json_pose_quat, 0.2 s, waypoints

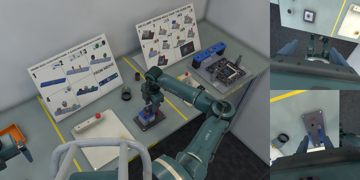R 440 -455 955, 0 0 -100, -100 0 0, 44. L 354 137 1202, 0 0 -100, 0 -100 0, 110. Base. Camera -74 -2 1860, 54 -37 -76, -57 -82 0
{"right": {"position": [0.440, -0.455, 0.955], "rotation": [0.001, -0.708, 0.706, 0.001], "gripper": 0.044}, "left": {"position": [0.354, 0.137, 1.202], "rotation": [0.000, 1.000, 0.001, 0.000], "gripper": 0.110}, "base": [0.000, 0.000, 0.000]}

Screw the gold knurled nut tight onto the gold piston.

{"right": {"position": [0.440, -0.450, 0.972], "rotation": [0.001, -0.709, 0.705, 0.001]}, "left": {"position": [0.354, 0.137, 1.201]}}
